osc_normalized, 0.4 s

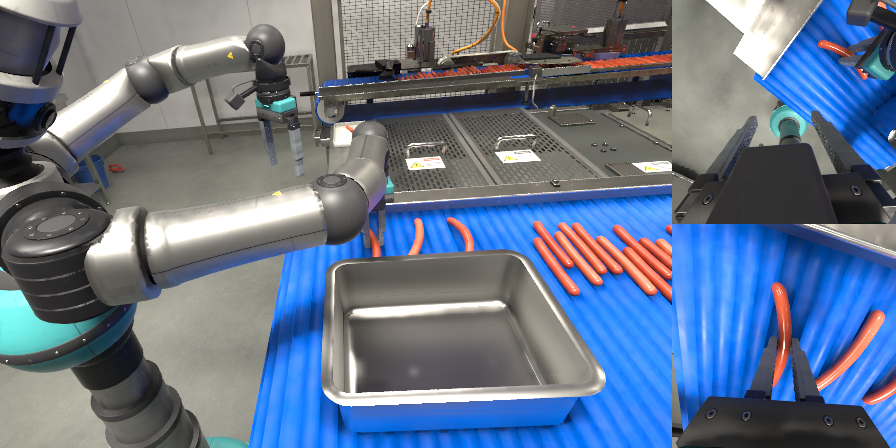R 516 -160 18, 0 0 -100, 81 -58 0, 18. L 435 6 184, 0 0 -100, 0 -100 0, 80. Camera 5 -622 510, 56 63 -54, 71 -70 -8

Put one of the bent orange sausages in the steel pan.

[0.000, 0.000, 0.065, 0.000, 0.000, 0.000, 0.61, 0.000, 0.000, 0.000, 0.000, 0.000, 0.000, -1.00]
